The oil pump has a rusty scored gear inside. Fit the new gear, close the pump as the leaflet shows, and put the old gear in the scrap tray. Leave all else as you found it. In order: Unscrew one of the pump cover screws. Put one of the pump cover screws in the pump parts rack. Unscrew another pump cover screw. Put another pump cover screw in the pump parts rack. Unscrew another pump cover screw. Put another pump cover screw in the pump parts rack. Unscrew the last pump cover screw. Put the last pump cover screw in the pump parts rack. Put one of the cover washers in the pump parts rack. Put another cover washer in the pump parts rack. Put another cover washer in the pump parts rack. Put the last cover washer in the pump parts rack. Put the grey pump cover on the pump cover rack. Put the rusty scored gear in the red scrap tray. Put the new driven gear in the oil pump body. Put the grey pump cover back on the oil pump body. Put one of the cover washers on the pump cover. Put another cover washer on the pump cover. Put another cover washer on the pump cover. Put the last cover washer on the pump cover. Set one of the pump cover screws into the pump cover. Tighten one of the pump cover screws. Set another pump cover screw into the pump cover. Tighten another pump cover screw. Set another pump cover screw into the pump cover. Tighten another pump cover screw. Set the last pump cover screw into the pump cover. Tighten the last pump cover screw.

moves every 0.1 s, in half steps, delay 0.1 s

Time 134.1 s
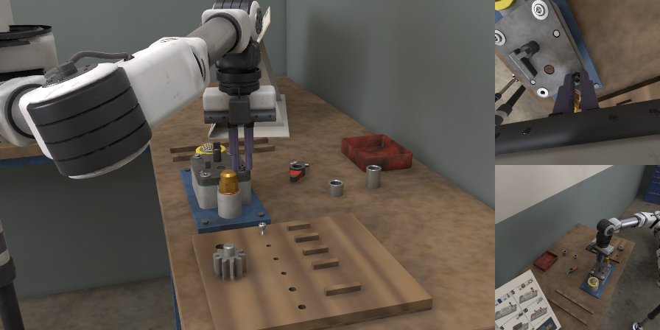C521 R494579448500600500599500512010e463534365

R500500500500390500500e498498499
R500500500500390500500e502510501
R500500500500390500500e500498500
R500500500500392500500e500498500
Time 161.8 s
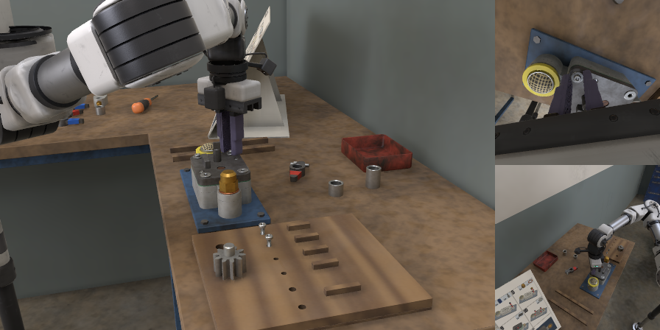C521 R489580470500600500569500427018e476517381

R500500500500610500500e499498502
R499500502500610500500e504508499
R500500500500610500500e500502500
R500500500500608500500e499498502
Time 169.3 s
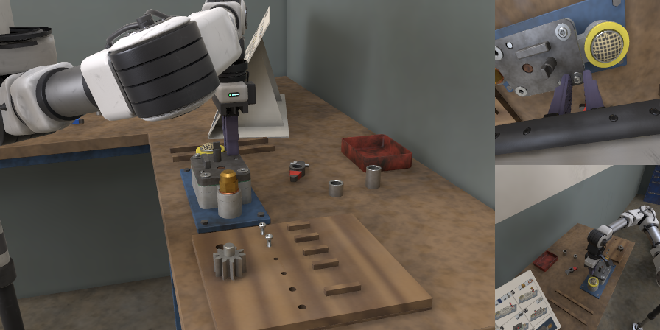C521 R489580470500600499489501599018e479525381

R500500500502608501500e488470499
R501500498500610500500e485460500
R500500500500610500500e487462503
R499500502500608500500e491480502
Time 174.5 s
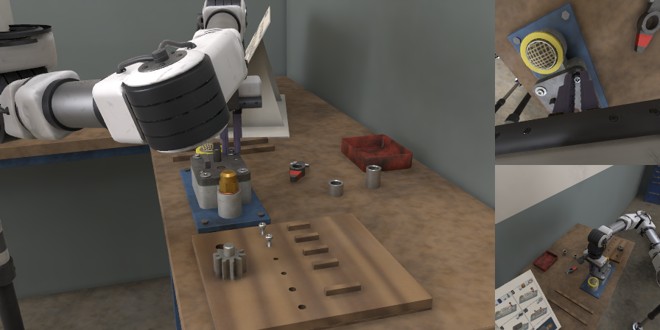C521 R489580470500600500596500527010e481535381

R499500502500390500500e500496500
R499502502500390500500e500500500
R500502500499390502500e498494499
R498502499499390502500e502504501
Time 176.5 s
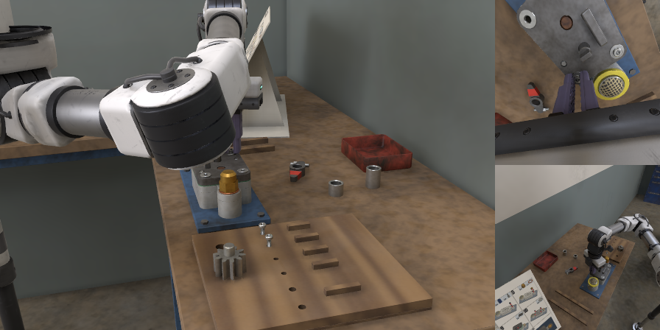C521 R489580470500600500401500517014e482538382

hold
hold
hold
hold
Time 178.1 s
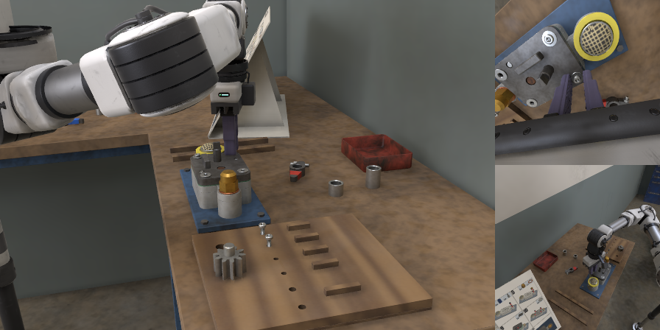C521 R489580470500600499519501598018e478524381

R500500500500608500500
R500500500501608498500e494484500
R500500500501610498500e496492499
R500502500502610501500e502508499
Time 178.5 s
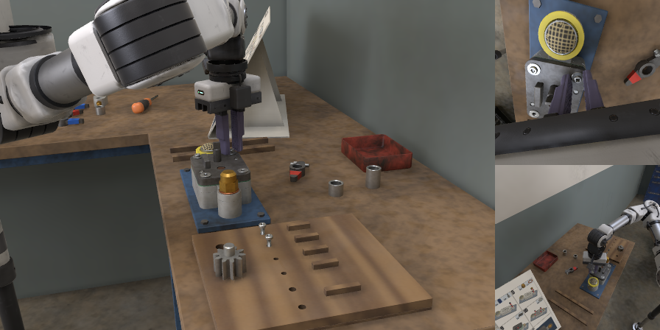C521 R489580470500600500588500547018e476517381

R500500500500608500500e498500499
R500500500500608500500e500502500
R500498500500610500500e500498500
R502498501500610500500e498492499
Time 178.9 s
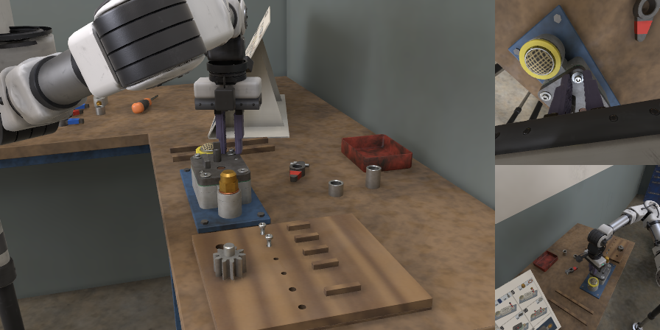C521 R489580470500600500598500479018e476517381

R502502501500610500500e500500500
R500500500500610500500e500502500
R500500500500608500500e502508499
R500500500500608500500e498494501
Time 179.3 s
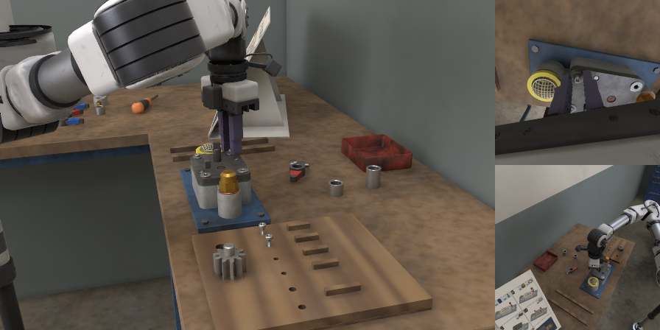C521 R489580471500600500553500415018e476517381

R500500500500610500500e502502501
R500500500498610499500e499496502
R500500500500608500500e500500500
R500500500500608500500e500500500
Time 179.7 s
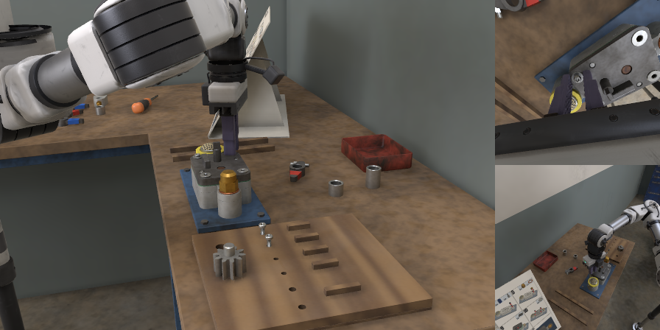C521 R489580471500600500467500406018e476517381

R500500500500598500500e498490501
R500502500500584500500e502506501
R500500500500564500500e504512499
R500500500500542500500e502504501
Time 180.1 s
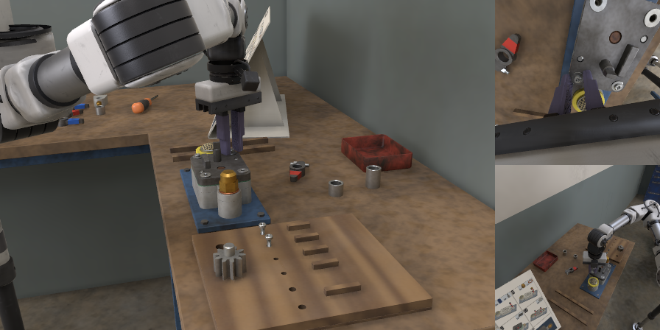C521 R489580471500600500421500439018e476517381

R500500500500520500500e499496502
Re499498502
R500500500
R500500500500500500500
R500500500500500500482
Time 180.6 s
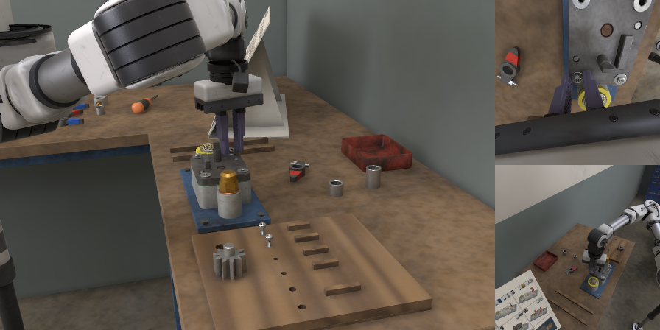C521 R489580471500600500413500451018e476517381

R500500500
hold
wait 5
R500500500500498500500
R500498500500490500500
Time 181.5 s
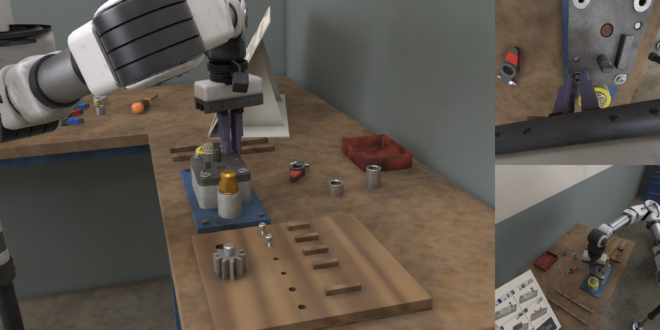C521 R489580471500600500413500450010e476517381

R500498500500476500500
R500498500500454500500
R500498500500432500500
R500498500500412500500e513538499
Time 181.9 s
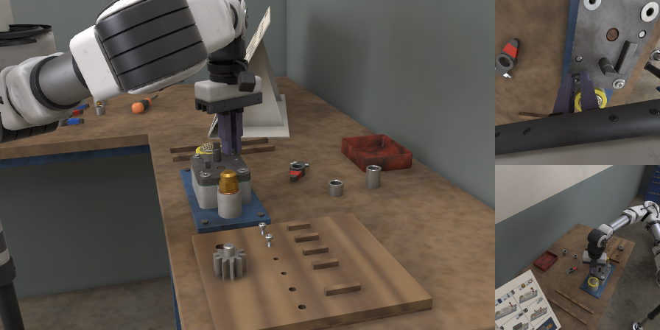C521 R489580471500600500424500435010e476519381

R500496500500398500500e515544500
R500498500500392500500e514542502
R500498500500392500500e514538502
R500498500500392500500e512538503
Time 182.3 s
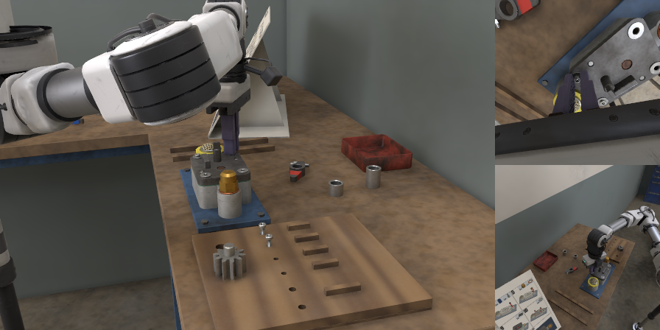C521 R489580471500600500494500400010e480529381

R500498500500390500500e510538503
R500498500500390500500e508528502
R500498500500390500500e501498498
R500498500500392500500e499498498
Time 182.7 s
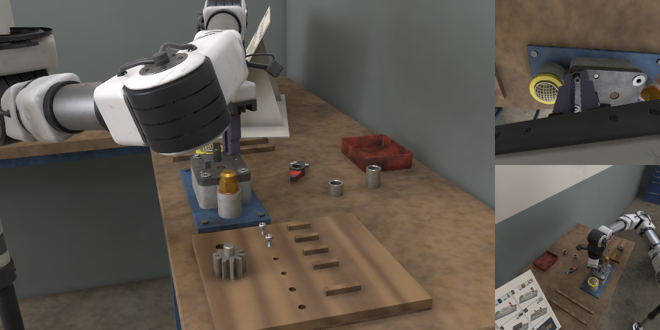C521 R489580470500600500567500426010e481534381

R500498500500392500500e502508501
R500498500500390500500e498496499
R500498500500390500500
R500498500500390500500e498496499
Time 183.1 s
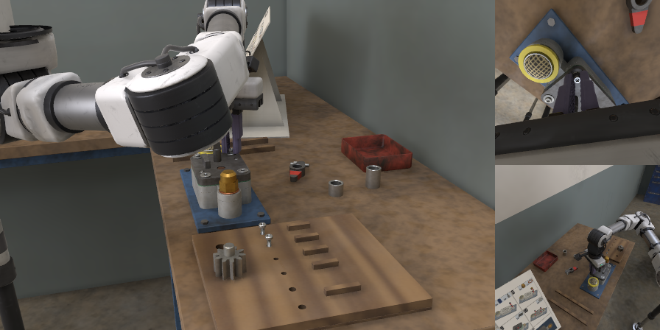C521 R489580470500600500599500487010e481534381

R498498499500390500500e499492498
R498498499500392500500e502506501
R498498499499392502500e500502500
R498498499499390502500e498496499
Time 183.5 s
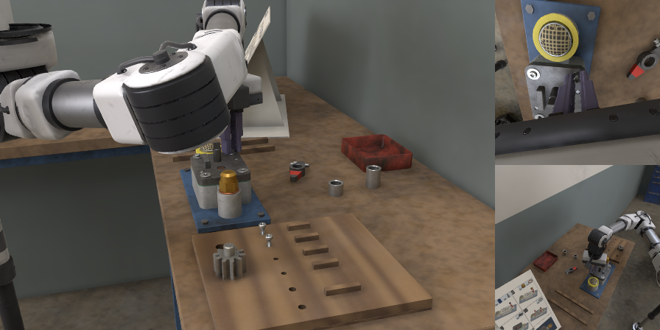C521 R489580470501600500572500569010e481535381

R498500499500390500500e502506501
R498500499500390500500e498494499
R498500499499390502500e499494502
R498500499499390502500e503512503
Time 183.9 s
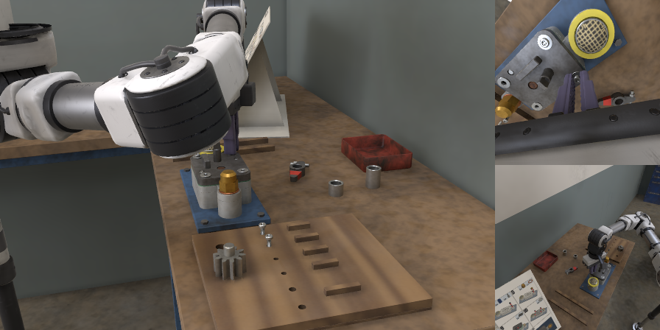C521 R489580470501600500510500599010e481534381

R498500499500390500500e499498502
R498500499500392500500e499496502
R498500499498394499500
R498500499498402499500
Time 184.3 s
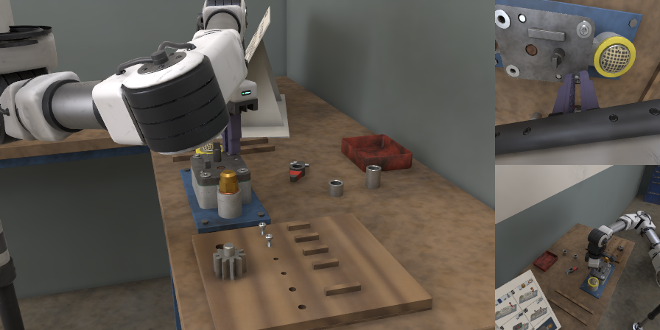C521 R489580470500600500436500577010e481534381

R498500499500414500500
R498500499499436502500
R498500499499458502500
R498500499500478500500
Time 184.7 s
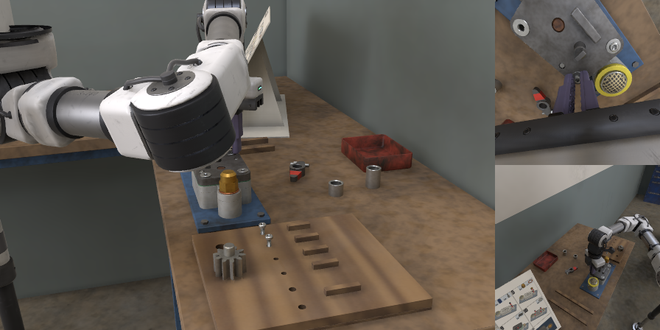C521 R489580470500600500403500522010e483540382

hold
hold
R498500499500502500514
R498500499500502500508
hold
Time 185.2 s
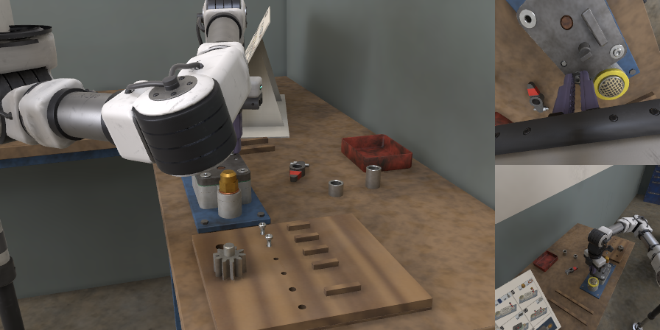C521 R489580470501600500401501516010e483540382

hold
R500500500
R502500501499512502500
R502500501499526502500
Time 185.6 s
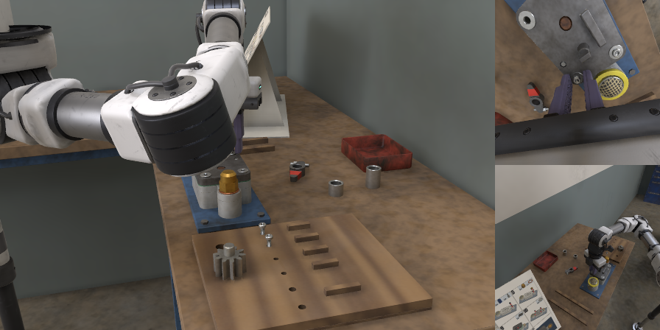C521 R489580470501600500401501517018e483540382

R500500500500546500500
R500500500500568500500
R500498500500588500500
R500498500500602500500
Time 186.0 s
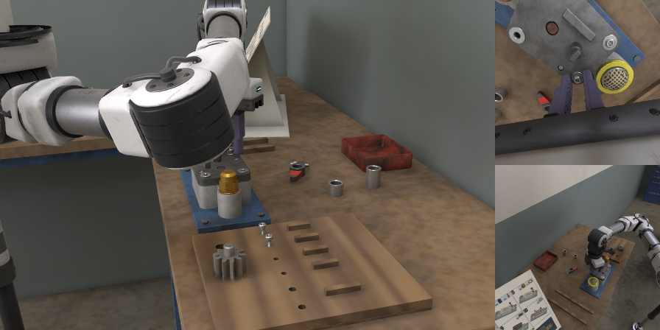C521 R489580470500600500412500547018e482538382

R500500500500608500500
R500502500500608500500
R500500500500608500500
R500500500500610500500
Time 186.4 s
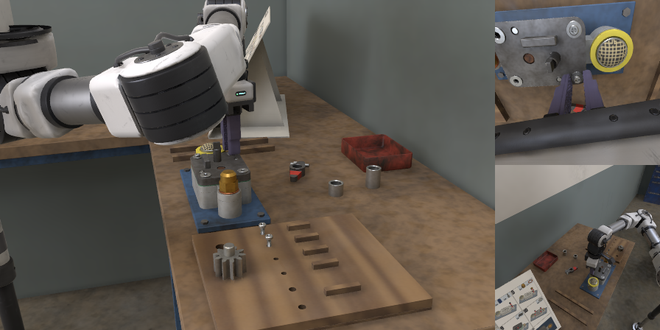C521 R489580470500600500469500595018e480530381

R500500500500610500500
R500500500500610500500e484452500
R500498500500610500500
R500498500500608500500e485464502
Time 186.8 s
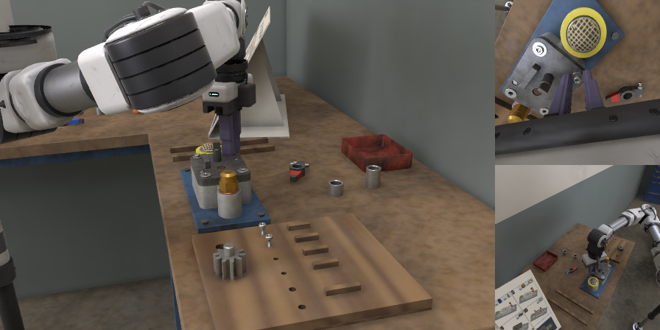C521 R489580470500600499556501583018e477519381

R500500500500608500500e496494499
R500500500501610498500e496492499
R500500500501610498500e501502498
R500500500500608500500e498496499
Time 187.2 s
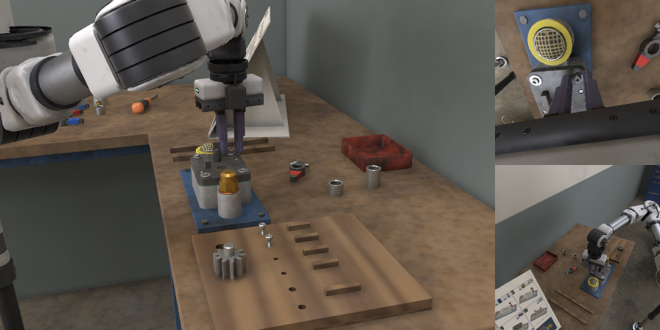C521 R489580470500600500596500528018e476517381

R502500501502608501500e500502500
R500500500500610500500e500498500
R500500500500610500500e502506501
R499500502500610500500e502502501
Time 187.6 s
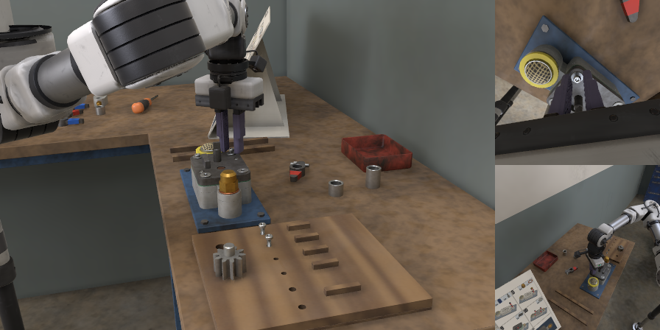C521 R489580470500600500587500451018e476517381

R500500500500610500500e498494501
R500500500500608500500e500500500
R500502500500608500500e500502500
R500500500500610500500e504508501
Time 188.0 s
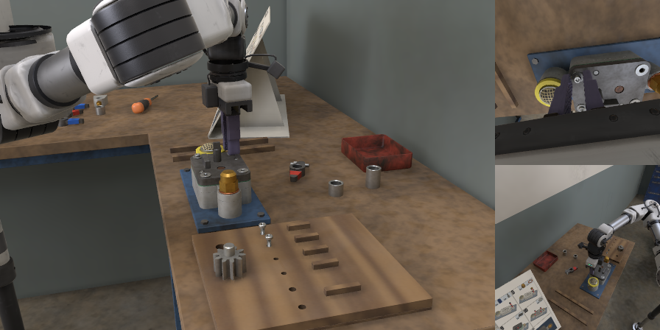C521 R489580471500600500516500401018e476517381

R500500500500610500500e498494501
R500500500500606500500e502504501
R500500500500598500500e500500500
R500500500500586500500e495486503
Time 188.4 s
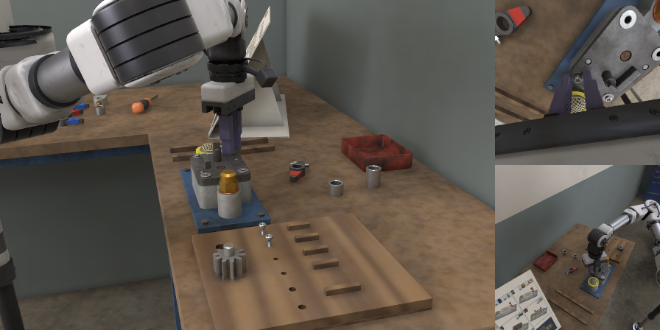C521 R489580471500600500449500414018e476517381

R500500500498564499500e493478504
R500500500500542500500e493482502
R500500500500520500500e496492501
Re498496499
